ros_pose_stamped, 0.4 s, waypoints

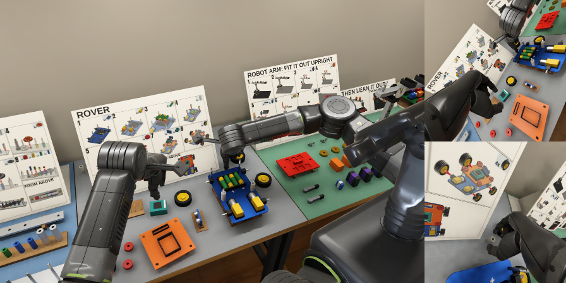R 582 28 33, 0 0 -100, 80 -60 0, 17, tips 16 25 124, 15 69 126, 6 44 74, -10 40 66, -22 39 60. L 444 317 192, 0 0 -100, -80 60 0, 16, tips 15 -25 124, 15 -69 126, 6 -44 74, -10 -40 66, -21 -39 60. Base. Camera -50 439 758, 67 -37 -64, -48 -88 0
right_pose: {position: {x: 0.5816, y: 0.0282, z: 0.0326}, orientation: {x: 0.893, y: 0.450, z: 0.000, w: 0.001}}
right_gripper: {position: 0.0167}
right_thumb: {thumb_x: 0.0156, thumb_y: 0.0246, thumb_z: 0.1240}
right_index: {index_x: 0.0153, index_y: 0.0691, index_z: 0.1257}
right_middle: {middle_x: 0.0061, middle_y: 0.0436, middle_z: 0.0742}
right_ring: {ring_x: -0.0098, ring_y: 0.0401, ring_z: 0.0658}
right_little: {little_x: -0.0216, little_y: 0.0390, little_z: 0.0597}
left_pose: {position: {x: 0.4440, y: 0.3167, z: 0.1922}, orientation: {x: 0.447, y: -0.895, z: 0.001, w: 0.000}}
left_gripper: {position: 0.0161}
left_thumb: {thumb_x: 0.0149, thumb_y: -0.0251, thumb_z: 0.1243}
left_index: {index_x: 0.0152, index_y: -0.0687, index_z: 0.1256}
left_middle: {middle_x: 0.0064, middle_y: -0.0436, middle_z: 0.0738}
left_ring: {ring_x: -0.0099, ring_y: -0.0398, ring_z: 0.0659}
left_little: {little_x: -0.0213, little_y: -0.0387, little_z: 0.0596}
base: {forward: 0.0000, left: 0.0000, turn_left: 0.000}

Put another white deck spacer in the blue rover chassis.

right_pose: {position: {x: 0.5824, y: 0.0287, z: 0.0293}, orientation: {x: 0.893, y: 0.450, z: 0.001, w: 0.001}}
right_gripper: {position: 0.0166}
right_thumb: {thumb_x: 0.0151, thumb_y: 0.0267, thumb_z: 0.1245}
right_index: {index_x: 0.0153, index_y: 0.0660, index_z: 0.1257}
right_middle: {middle_x: 0.0057, middle_y: 0.0438, middle_z: 0.0740}
right_ring: {ring_x: -0.0098, ring_y: 0.0397, ring_z: 0.0655}
right_little: {little_x: -0.0214, little_y: 0.0390, little_z: 0.0597}
left_pose: {position: {x: 0.4440, y: 0.3162, z: 0.1925}, orientation: {x: 0.447, y: -0.895, z: 0.001, w: 0.000}}
left_gripper: {position: 0.0162}
left_thumb: {thumb_x: 0.0156, thumb_y: -0.0255, thumb_z: 0.1243}
left_index: {index_x: 0.0152, index_y: -0.0683, index_z: 0.1253}
left_middle: {middle_x: 0.0062, middle_y: -0.0437, middle_z: 0.0737}
left_ring: {ring_x: -0.0099, ring_y: -0.0398, ring_z: 0.0658}
left_little: {little_x: -0.0210, little_y: -0.0392, little_z: 0.0593}
base: {forward: 0.0000, left: -0.0004, turn_left: 0.000}
